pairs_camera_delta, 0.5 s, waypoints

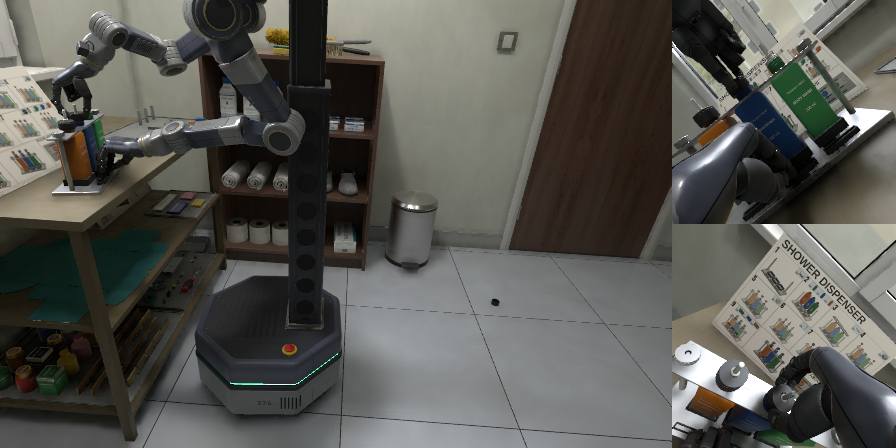R -690 -292 1091, -5 90 44, -99 0 -12, 28, tips 15 26 124, 23 69 125, 6 70 125, -10 43 56, -22 42 51. L -637 -156 1155, -62 70 35, 79 55 28, 0, tips 11 -48 121, 21 -47 125, 4 -53 127, -12 -47 121, -28 -49 110. Base. Camera 1199, 5 -89 -45

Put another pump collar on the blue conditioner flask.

R: position x=-1 y=+1 z=-1 rotation rx=-1.3 ry=+31.4 rz=+15.7 grip=-15 thumb thumb_x=+2 thumb_y=+19 thumb_z=-5 index index_x=-1 index_y=-9 index_z=-2 middle middle_x=+0 middle_y=-10 middle_z=-3 ring ring_x=+0 ring_y=-1 ring_z=+0 little little_x=+1 little_y=-1 little_z=+0 | L: position x=+1 y=+3 z=+1 rotation rx=-0.1 ry=+0.2 rz=-0.3 thumb thumb_x=+4 thumb_y=+1 thumb_z=+1 index index_x=+0 index_y=+4 index_z=-1 middle middle_x=+0 middle_y=+6 middle_z=-3 ring ring_x=+0 ring_y=+0 ring_z=+0 little little_x=+0 little_y=+0 little_z=+0 | base forward=+0 left=+0 turn_left=+0.0
